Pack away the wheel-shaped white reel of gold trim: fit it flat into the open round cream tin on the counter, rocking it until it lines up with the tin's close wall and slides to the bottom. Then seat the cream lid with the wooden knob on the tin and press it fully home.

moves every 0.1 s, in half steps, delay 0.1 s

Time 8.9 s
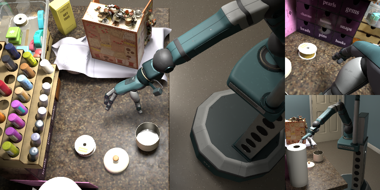C564 R477769364490590457401495512096t515491624i521603625m504604625e587696415

R415522438498496501500
R412522437497496503500i500502499
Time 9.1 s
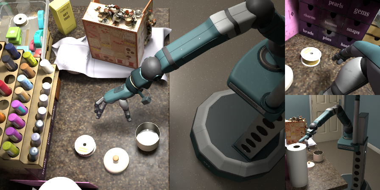C564 R468772357491590457401495511094t515493625i521602626m504603626e578704411

R415520438498496505500
R427518446498498505500
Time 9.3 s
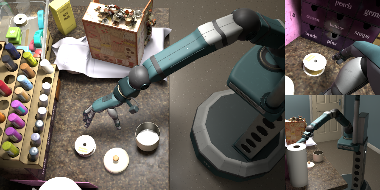C564 R461773352491590457401495510096t515491624i521603625m504604625e574710409

R441516458496498506500
R457510471499498503500
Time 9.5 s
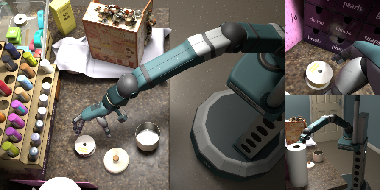C564 R453776345491590456401494509096t515490624i521599626m504604625e567720405

R472504479501500497500i500504499
R485502489
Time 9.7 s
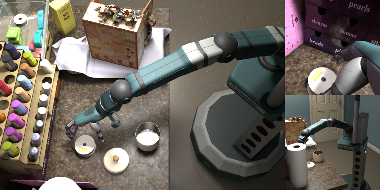C564 R447777341491590457400494508096t515490624i521599626m504604625e561734401

hold
hold
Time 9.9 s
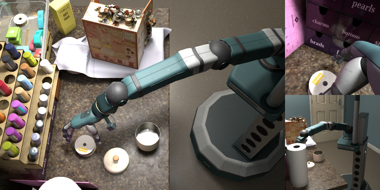C564 R446778341492590457400495508096t515490624i521601626m504604625e560736401

hold
R504520498500500500500t500508501i500496500m500494500
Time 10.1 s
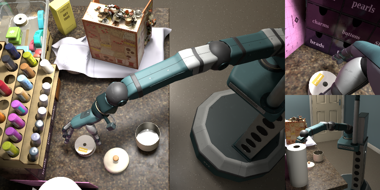C564 R446777341491590456400494508096t515490624i521603625m504604625e560737401

R507540497t500514501i500489500m500488500
R505538496i500488500m500488500
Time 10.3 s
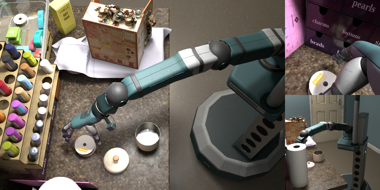C564 R446779340492590456400494508095t515492624i521602625m504603625e560736401

R502526499t500510500i500490500m500488500
R501516502t500501500i500499500m500499500
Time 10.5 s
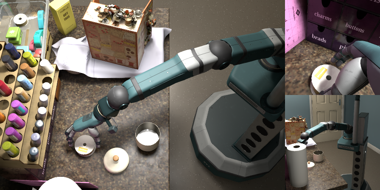C564 R447784340492589456400494508073t515503625i521591625m504592625e560736401

R500508500t500512500i500492501m500495500
R500504500t500503500i500498500m500498500
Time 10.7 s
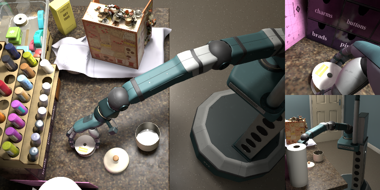C564 R447786340492589456400494508070t515505625i521590626m504590625e560736401

Rt501515499i500490500m500493499
Rt501525497i500483499m500491499
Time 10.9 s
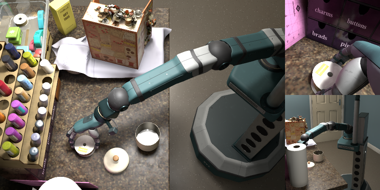C564 R447786340492589456400494508067t515506625i521589626m504589625e560736401

Rt502530496i499481499m500490499
Ri499481498m500489499
Rt501525497i499482499
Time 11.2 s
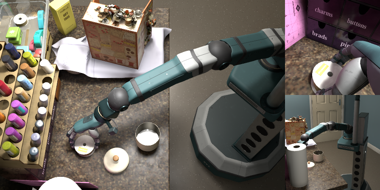C564 R447786340492589456400494508064t515508625i521588626m504588625e560736401

Rt501522497i500485499m500491499
Rt500520498i500487499m501492499
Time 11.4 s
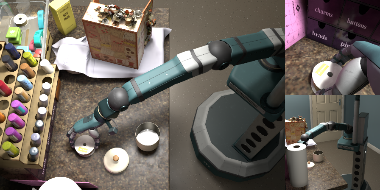C564 R447786340492590456400494508064t515508625i521587626m504587625e560736401

R500498500t500517499i500489500m501493500
R503484501t500515499i499490500m501494500
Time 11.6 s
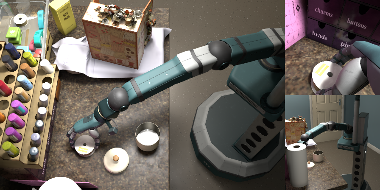C564 R447786340492590456400495508065t515507625i521587626m504587625e560736401

R507468501t500513499i499491500m500495500
R523450503500498500500i499492500
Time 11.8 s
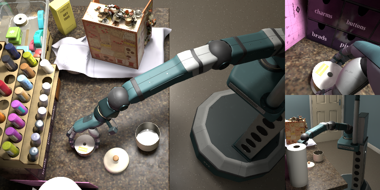C564 R447784340492590456400495508065t515507625i521587626m504588625e561735401

R541438504
R564438507500496500500t501512500
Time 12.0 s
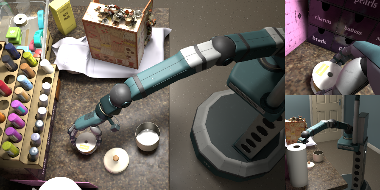C564 R450778340492590456400494507065t515507624i521587626m504588625e562730401

R581448511
R590458512500496500500
